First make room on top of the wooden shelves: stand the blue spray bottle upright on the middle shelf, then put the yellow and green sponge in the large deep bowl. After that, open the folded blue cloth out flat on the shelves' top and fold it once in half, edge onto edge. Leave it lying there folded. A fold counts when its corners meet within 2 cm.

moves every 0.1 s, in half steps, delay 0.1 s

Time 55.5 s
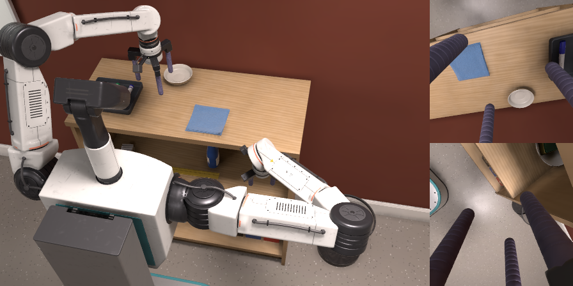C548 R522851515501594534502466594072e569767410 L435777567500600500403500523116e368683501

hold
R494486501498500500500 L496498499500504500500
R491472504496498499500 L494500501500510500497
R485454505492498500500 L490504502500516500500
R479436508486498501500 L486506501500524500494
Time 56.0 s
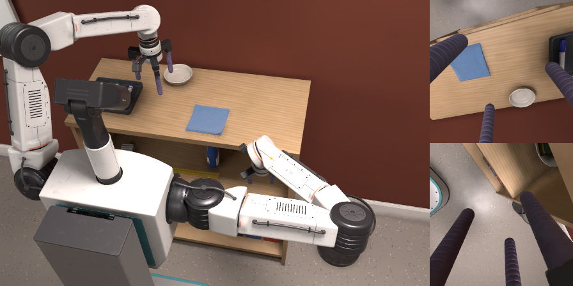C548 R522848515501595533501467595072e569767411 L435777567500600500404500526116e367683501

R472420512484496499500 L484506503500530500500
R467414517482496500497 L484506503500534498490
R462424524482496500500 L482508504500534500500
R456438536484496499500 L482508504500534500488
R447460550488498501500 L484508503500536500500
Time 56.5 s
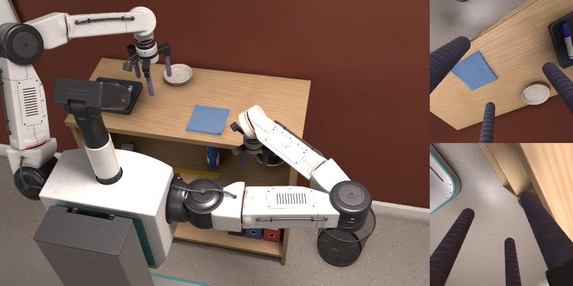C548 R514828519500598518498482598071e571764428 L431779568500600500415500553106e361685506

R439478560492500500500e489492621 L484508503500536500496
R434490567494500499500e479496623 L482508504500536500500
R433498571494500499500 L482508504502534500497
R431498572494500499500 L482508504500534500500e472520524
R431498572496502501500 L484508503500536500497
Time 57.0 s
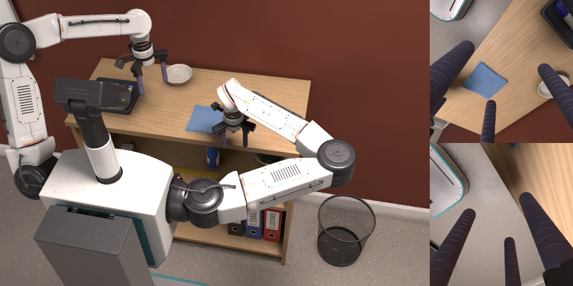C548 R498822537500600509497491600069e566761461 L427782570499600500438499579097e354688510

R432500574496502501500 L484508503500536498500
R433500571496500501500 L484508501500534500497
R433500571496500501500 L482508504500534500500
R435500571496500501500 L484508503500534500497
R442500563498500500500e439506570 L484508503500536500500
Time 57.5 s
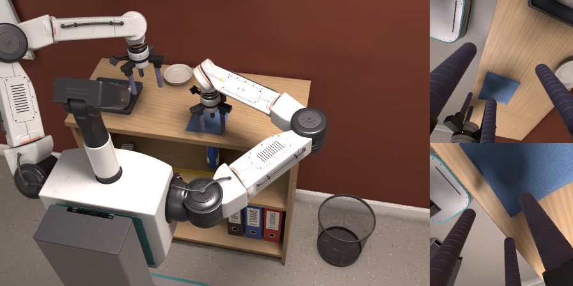C548 R479823557500600503498497600069e551759489 L423785571500600500469500595091e346693516

R452500553500500500500 L484508503500536500497
R465498538500500500500 L484508501500534500500
R478496523 L486508501500534500497
R492498510 L486508503502536500500e476528523
L486508503502536500497
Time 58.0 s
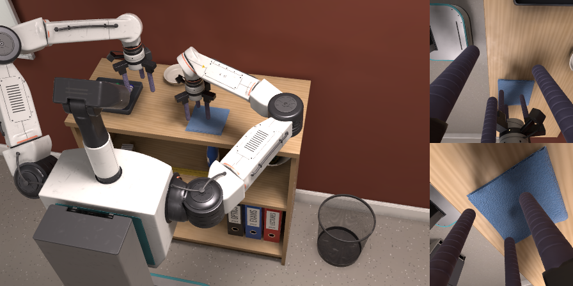C548 R466823570501600500498500600069e538758502 L419788573500600500503500600082e340698519

L484508503500534500500
L486508503500534500496
L486508503500536500500
R500498498 L486508503500536500497
L484508503500534500500
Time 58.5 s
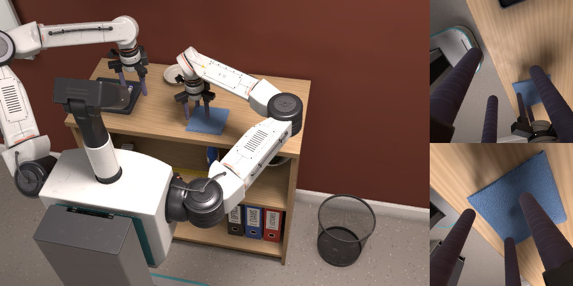C548 R466823570500600501498499600069e538758502 L415791574500600500537500593075e333705523

L484508503500534500497e481528516
L486508503500536500500e483530518
L486508503500534500497e485528515
L486508503500534500500
L486508503500536500497
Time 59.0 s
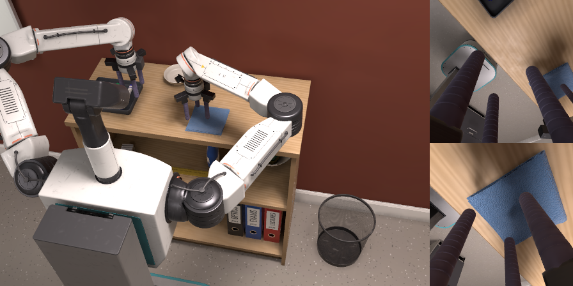C548 R466823571500600501498499600069e538758502 L411793576500600500566500575066e327712526

L486508503500536500500
L484508503500534500496
L486508503500534500500
L486508503502534500500
L486506503502532500500
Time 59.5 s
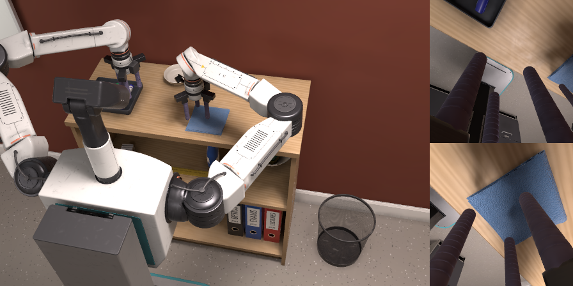C548 R466823570500600501498499600069e538758502 L407796577500600500588500548059e322717528

L490506500500526500497e492524512
L494504501500518500500
L496502501500512502500
hold
hold
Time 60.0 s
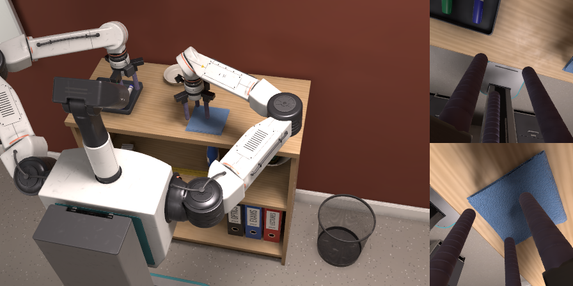C548 R466823571500600501498499600069e538758502 L404798578500600500596500528056e319722530

L499498496
hold
R502498498 L500498498
R504498497
hold
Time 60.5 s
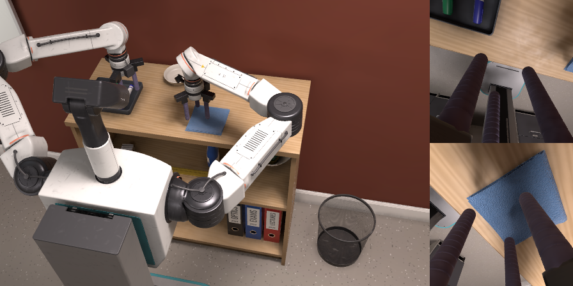C548 R466823570500600501498499600069e538758502 L404798578500600500596500527056e319722529

hold
hold
R500508498
R500518498
R500530498498502500500
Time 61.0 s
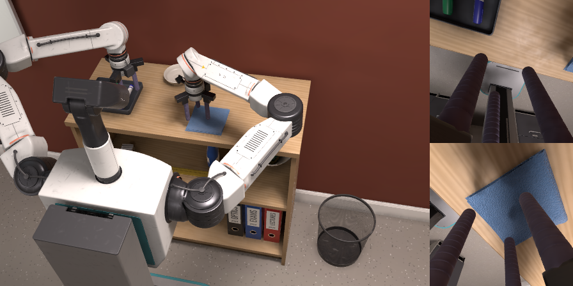C548 R466824570500600501498499600069e538759502 L404798578500600500596500527056e319722529

R500536498
R500532498
R500522498
R500510498
R500502498
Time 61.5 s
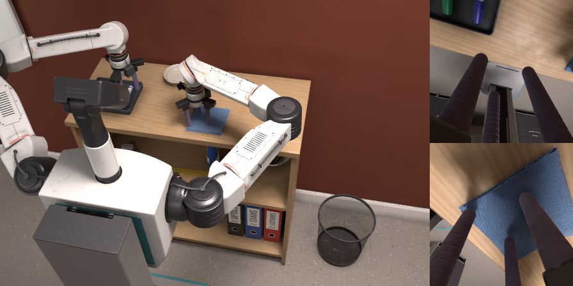C548 R466833571500600500499500600069e537763503 L404798578500600500596500527056e319722529

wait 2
R502500498
R502502498
R502502498
R500502498
R500504498
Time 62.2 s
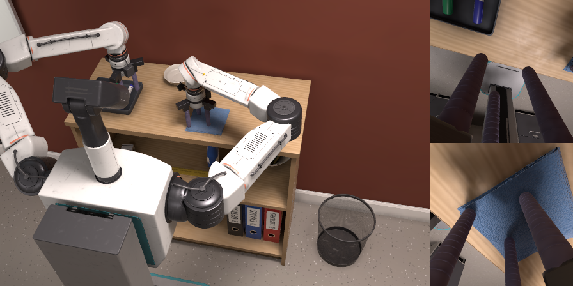C548 R466833571500600500499500600069e537763503 L404798578500600500596500527056e319722529

R502504498
R502504498
hold
R500498498
hold
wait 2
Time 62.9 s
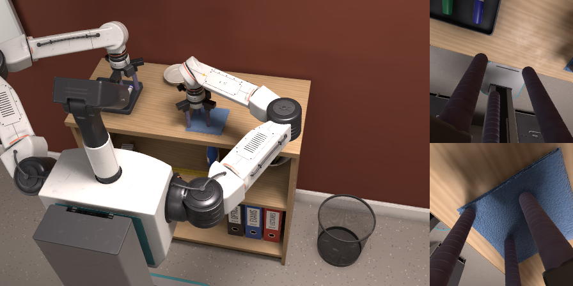C548 R466834571500600500499500600069e537764503 L404798578500600500596500527056e319722529

hold
R502500498
hold
L502498498500496500500
R500500498500500500494 L502500498500488500500
L502502498500480500500
R502500498500500500490 L504504497500474500500
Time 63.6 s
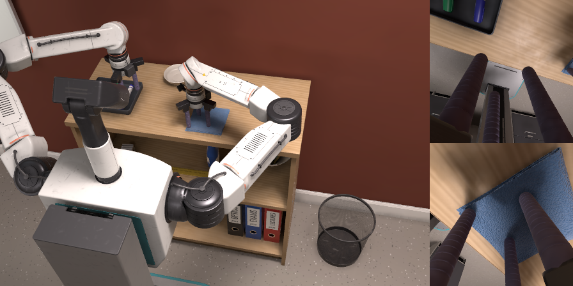C548 R466834571500600499499501600067e537764503 L404798578500600500594500534056e319721529

R502500498502500500490 L504506497500472500500
R502498498502502500490 L505506497500470500500
R502498498500502500490 L504506497500470500500
R500500498500500500490 L504504499502470500500
R500500498500500500490 L504504497500470500500e511496504
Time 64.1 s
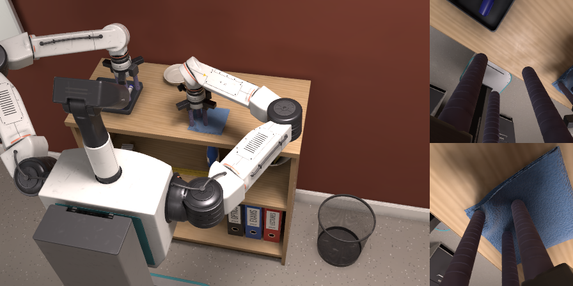C548 R466834570500600500500500600040e538764503 L405800578500600500581500559056e322718529

R500498498500502500490 L504504497500472500500
R502500498500502500490 L504506497500472500500
R502500498500502500490 L504504497500470500500
R502498498502502500490 L505504497500470500500
R500498498502500500490 L505506497500470500500
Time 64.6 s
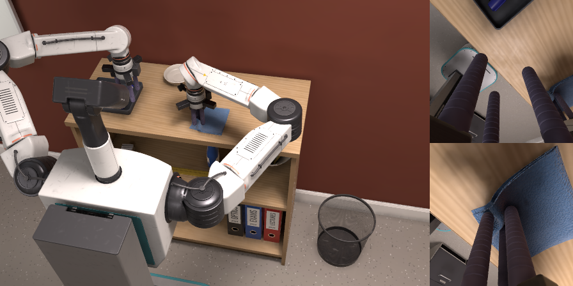C548 R466834570499600500501500600015e538764503 L406802578500600500561500579056e324715528

R500500498500500500493 L504504499502470500500e513496501
R500500498500498500495 L504504499502470500500
R500498498500496500495 L504506497500472500500
R502500500500496500495 L504504497500472500500
R504494499497498505500 L504504497500470500500
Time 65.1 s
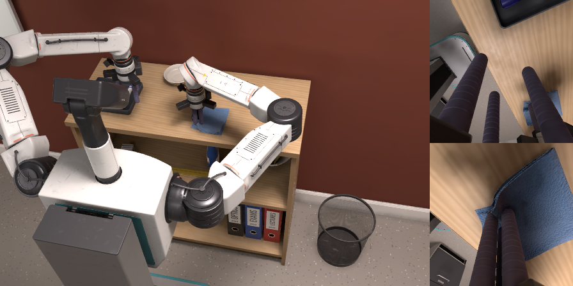C548 R466834570499600500499500600009e538764502 L407804578500600500536500593056e327712527

R506486501494498511500 L505504497500470500500
R511476504490500519500 L515508495500474500500
R513466505485500528500 L533512491500480500500e533500513
R518468508482500532500 L554518486500486500500e550502522
R521476510482504532500 L572524485500490500500e567502525
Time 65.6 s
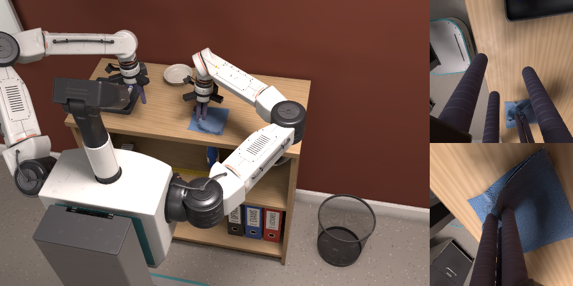C548 R469828572483598490498510600009e540765500 L413807577500600500512500599056e333710527

R521482510485506534500 L582526483502494500500e577504525
R522486510485506534500 L584526480502494500500e576508521
R522488510484508532500 L581524479500494500500
R521488510486510532500 L582526481500494498500
R521486512486510532500 L582526481502494498500
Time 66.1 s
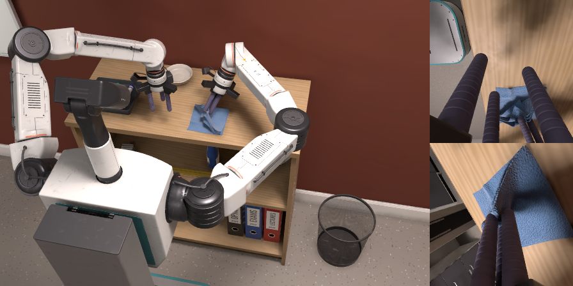C548 R475824576452585477498525597009e542770498 L436815573499600500505501600056e353710533

R523486512484508532500 L580524481502494498500e576522513
R521486510484508532500 L580526481500494498500e574528513
R521486512484508532500 L580526483500494498500e577530508
R519488510487506527500 L568522484e566526504
R512490508492506520500 L550514487502498498500e547522502
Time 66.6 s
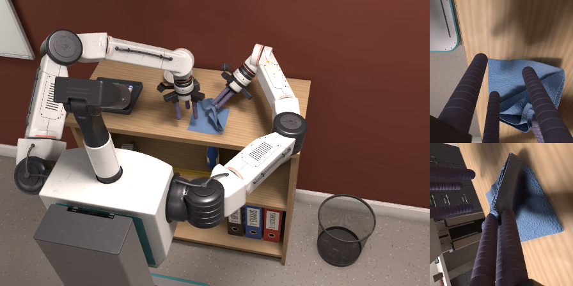C548 R482821580427562471496539592009e540776500 L459823568499600499500501600056e375715535

R504492501494504511500 L527506492502498498500e527514502
Le511510504
hold
hold
R498498498
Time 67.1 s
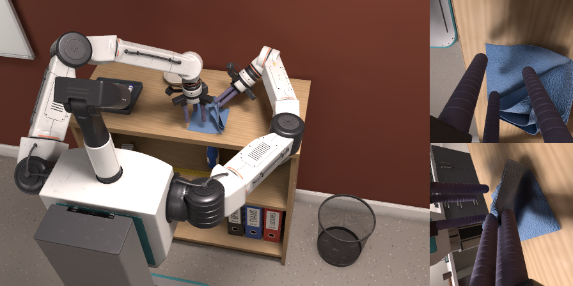C548 R483820580422556470495542591009e539778501 L464824567500600500499500600056e381717535

hold
hold
L495496497
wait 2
L500506502
L501516504500500500505
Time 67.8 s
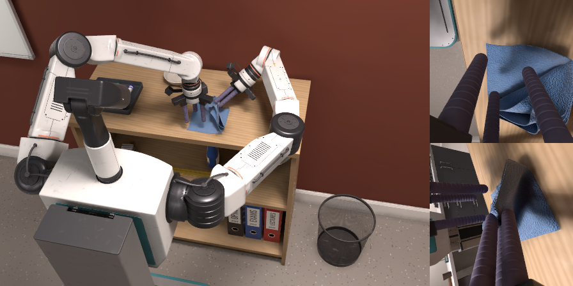C548 R484820581422556470495542591009e538777501 L464824567500600500499500600056e381716535

L504528507
L504534509502498500506
L504530507
L501520504
L500508502
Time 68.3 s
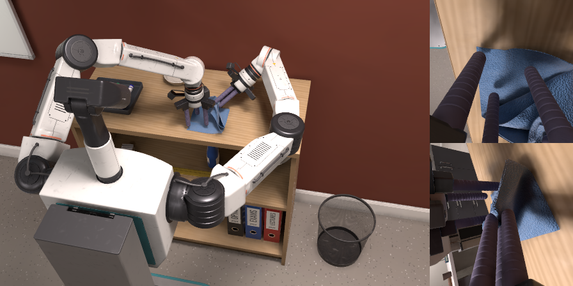C548 R484820581422556470495542591009e538777501 L465832569500600500498500600062e385721537

hold
hold
hold
L498500498
L497504496
L497504496
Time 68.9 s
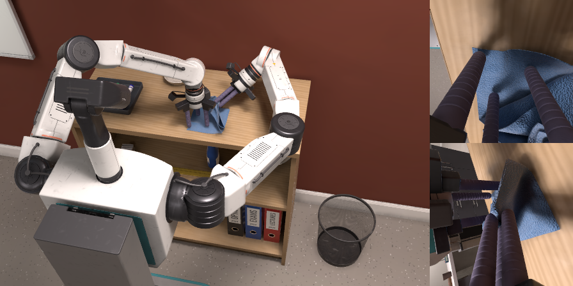C548 R484820581422556470495542591009e538777501 L466833570500600500498500600062e385722537

L498502498
L498502498
L498504498
L498504498
L498504498
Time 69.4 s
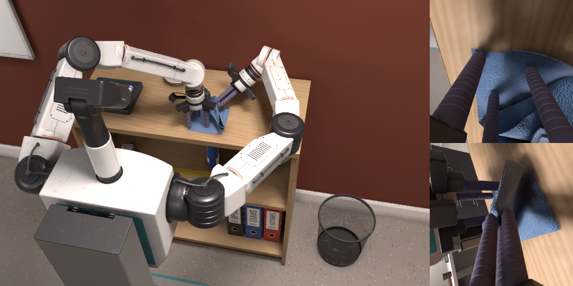C548 R484820581422556470495542591008e538777501 L466835570500600500498500600062e386722537

L498498498
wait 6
L498500498
L498502498
L498502498500502500493
hold
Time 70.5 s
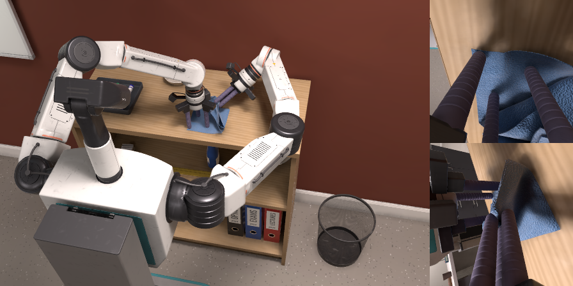C548 R484820581422556470495542591008e538777501 L466835570500600500498500600062e386722537

L498502498500500500490
L496502499500500500490
L496502499500502498490
L498502498500502498490
L498502498500502500490
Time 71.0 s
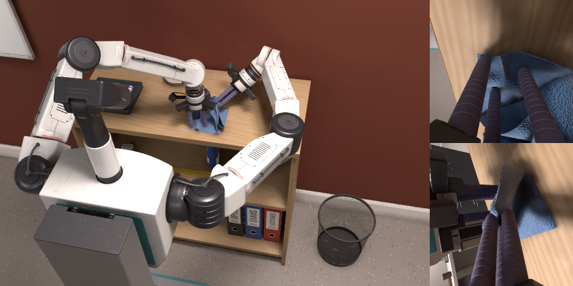C548 R484820580422556470495542591008e538777501 L466835570500600500499500600042e385723538

L498502498502502500490
L500502498502502500490
L498502498500502500490
L498502498500500500490
R499496496500504500500 L498502498500500500490
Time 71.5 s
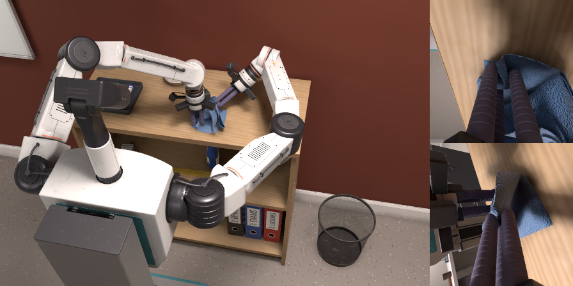C548 R484820580422556470495542591008e538777501 L466835570500600500501500600020e385723538

R503492493500508500500 L498502498500500500494
R506488491500512500500 L500502498500500500495
R506486491500516500500 L500502498500498498495
R508486490500518500500 L498502498500496498495
R508484488500518500500
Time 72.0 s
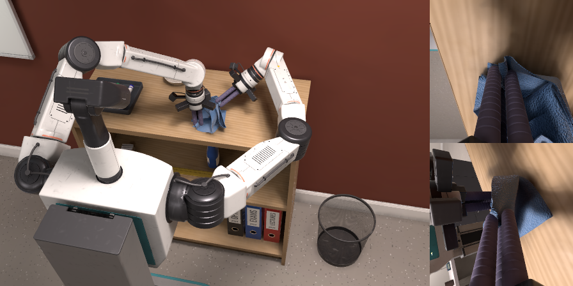C548 R485818579420556477503542591008e544779495 L466835570500600500500500600009e385723538

R510482488500518500500 L495494497500504500500
R511480485500516500500 L495486497500510500500
R511476483500516500500 L496474499502516500500
R511476483500518500500 L493466497500522500500
R511476483500518502500 L491464496500524500500
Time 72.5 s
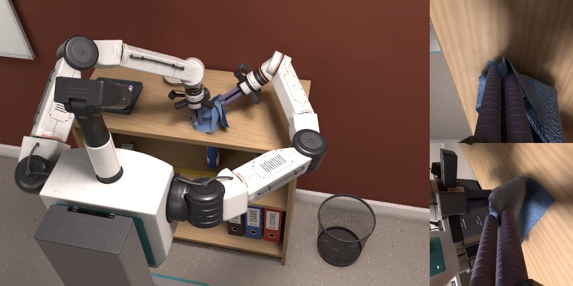C548 R489813576418556491519542589008e553780484 L465832570500600500506500600009e384721537

R511476483500516502500 L491464498500526500500
R511476483500516500500 L495464497500528502500
R511478483500516500500 L496466499499530504500e495508505
R513476483500516500500 L497468496499532504500e497510507
R511476483500516500500 L495468497501532504500e501506504
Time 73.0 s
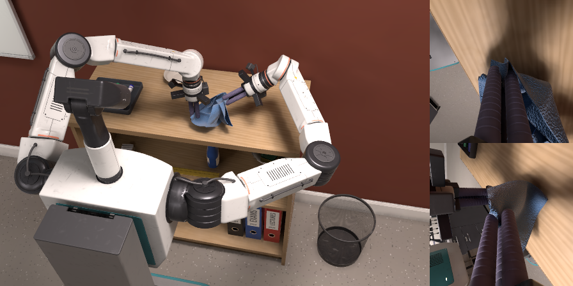C548 R492807572417556505533541585008e560780472 L464822569499600500533500595009e380720537

R509474484500516500500 L495466497501532506500e502502502
R507472484500516500500 L495466497501532506500
R505468483500514500500 L495468497501532506500
R503466483500514500500 L498466498501532504500
R501466484500514500500 L498466498499532504500
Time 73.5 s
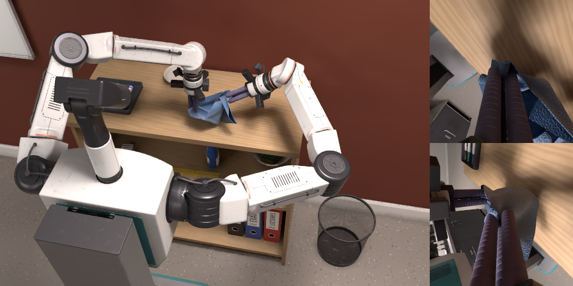C548 R495800568419556518546542579008e565777461 L464814569494600502560502580009e379719537

R501466484500514500500 L495466497499532506500
R503466483500514500500 L495468495502532508500
R503466483500514500500 L497466495504532507500
R503468483500514500500 L497464496505532505500e502500498
R501466484500514500500 L495464497508532507500e500500498
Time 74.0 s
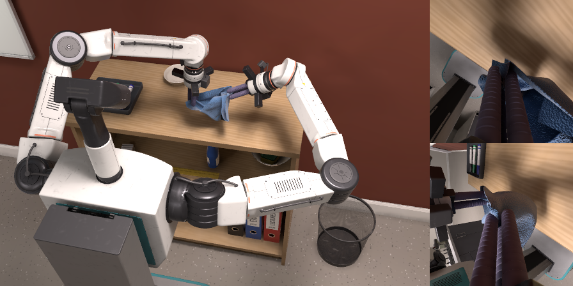C548 R497791564422556529556542571008e568774451 L464805568489599505582506557009e379716536

R499464486502514500500 L495466495506532507500
R499460486502512500500 L497466495506534507500
R497460484500510500500 L497466495506532507500
R495460485500510500500 L495464497508532507500
R495460487500510500500 L497464496508534507500
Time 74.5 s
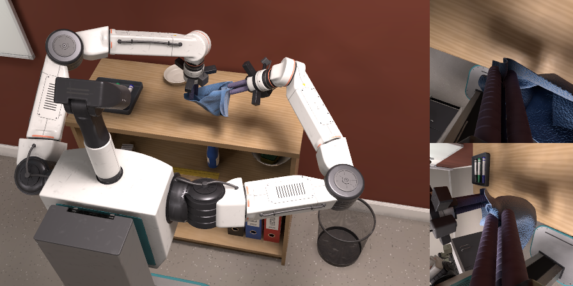C548 R497782560427556538565541564008e570770444 L463795567486598515595509529008e378714534

R495458487500510500500 L497464495506534507500
R497460486500512500500 L497464495508532507500
R495460487500510500500 L495462495509532504500e488496501
R496468489500508500500 L494458491509532504500e482496502
R496476491500506500500 L494456493511530504500e482494500
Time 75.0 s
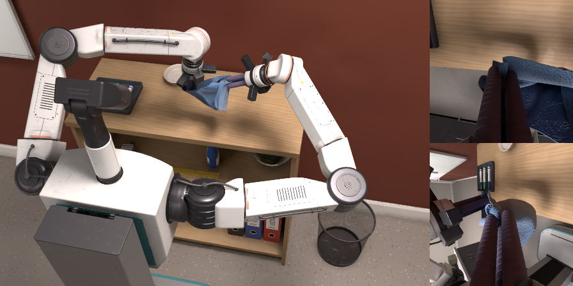C548 R497771556431556546571541557008e571767439 L463785566487596526599514498008e375711533

L496458493511530504500
L496458493511532502500
L496458493511532502500
R496498499 L494458491509530502500
L496466493509524502500
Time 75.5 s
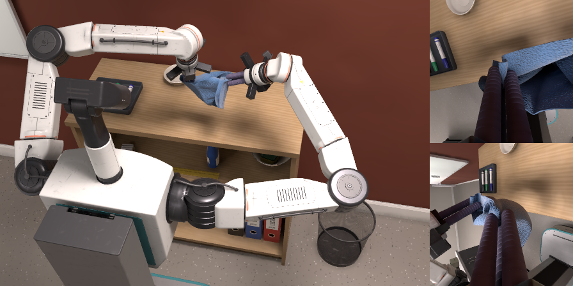C548 R497768555432556548573541555008e571766438 L463774565495592539593519470008e368708532

L497476495507516503500
L497486496502510502500
hold
hold
hold
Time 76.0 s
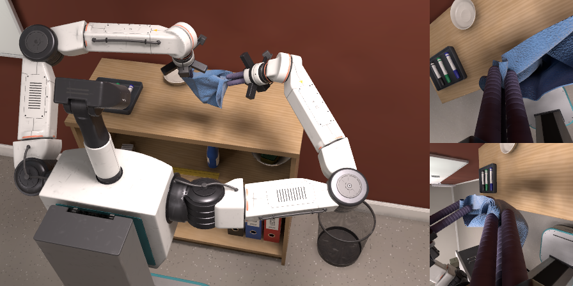C548 R497768555432556548573541555008e571766438 L462768564499590543588522457008e364708532

hold
L497498496
R496496499
L497498496
R495498497
hold
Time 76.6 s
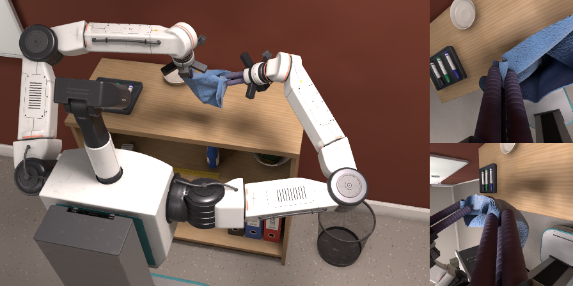C548 R496768556432556548573541555008e571766438 L462768564499590543588522457008e364707532

hold
hold
hold
R498510500 L498510500504500499500
R499522504 L498524502510500500500e506514509
R499536506 L501538504514500499500e511516512
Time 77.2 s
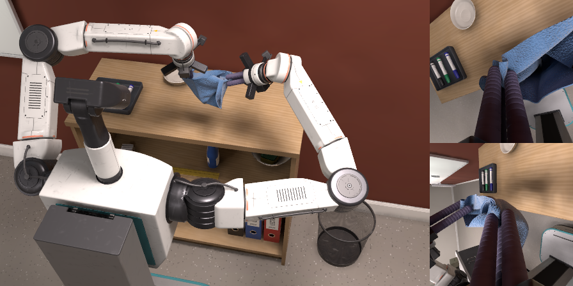C548 R496769555432556547573541555008e571766438 L462769564499590544588522458008e364708532

R500548508e500516500 L501548506516500501500e514514509
R500552508 L501552506518500500500e518514508
R498552509 L504550507518500500500e520516508
R498540509 L501538506514500499500e518514508
R499528504500502500510 L498528502510500500500
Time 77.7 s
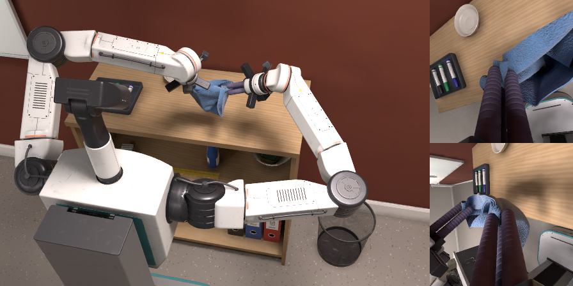C548 R497782558432556547572542555008e571769437 L464782566498582558588529462008e368711534

R498512500500502500505 L498514498506500499500
R498502498500502500495 L498502498
R498498498500500500491
R498498498502498500485
R498496498500500500500
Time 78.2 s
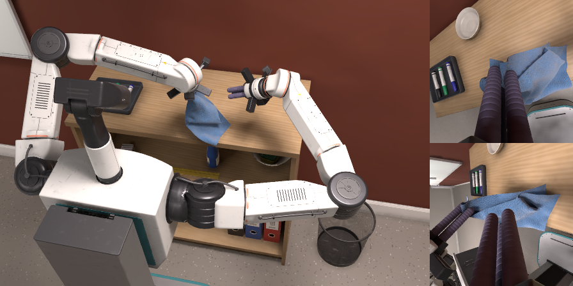C548 R497787559432556548573542554009e571770437 L464786567498579562588530464008e370712534

hold
hold
R496498499502500498500
hold
hold
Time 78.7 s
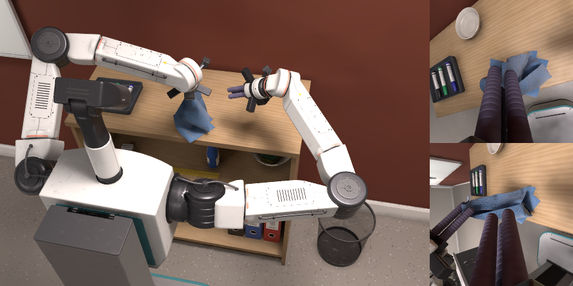C548 R497786559432556548573541554009e571770437 L464787567498579562588530464008e370712534

hold
hold
hold
hold
L496498501
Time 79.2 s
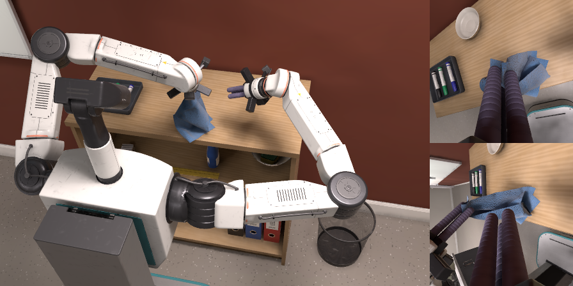C548 R497786559433556548573541554009e571770437 L464786567498579562588530464008e370712534

hold
hold
hold
hold
hold
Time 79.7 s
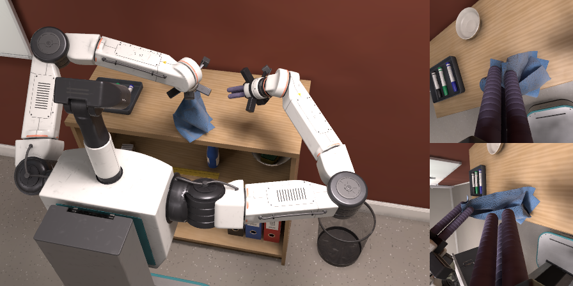C548 R497786559433556548573541554009e571770437 L464787567498579562588530464008e369712534

hold
hold
hold
hold
hold
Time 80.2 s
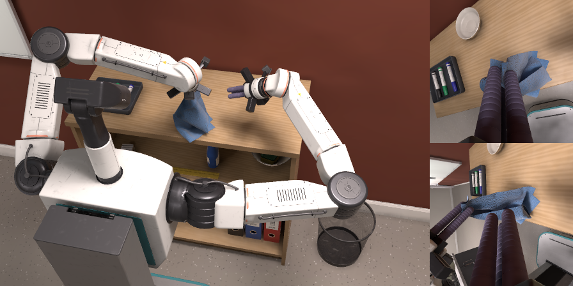C548 R497786559433556548573541554009e571770437 L464787567498579562588530464008e369712534

hold
hold
hold
hold
hold
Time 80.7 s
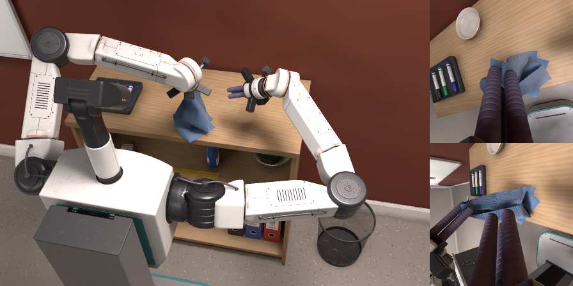C548 R497786559433556548573541554009e571770437 L464787567498579562588530464008e369712534

hold
hold
hold
hold
hold
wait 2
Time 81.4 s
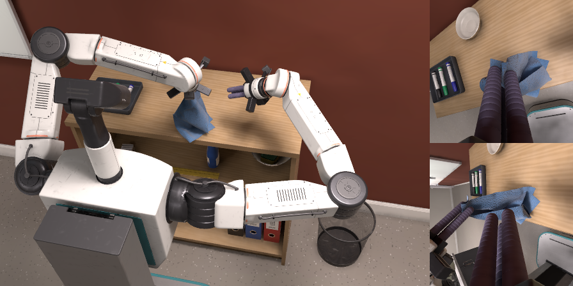C548 R497786559433556548573541554008e571770437 L464787567498579562588530464008e369712534

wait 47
R504502497501496496500 L497490495502502500500
R512508498504492491506 L496478493504504501500
R522514495509490486500 L496462489506506501500
R530520496512486479510 L495450487510508500500e484486491
R536524496513484475500 L495442485510510500500
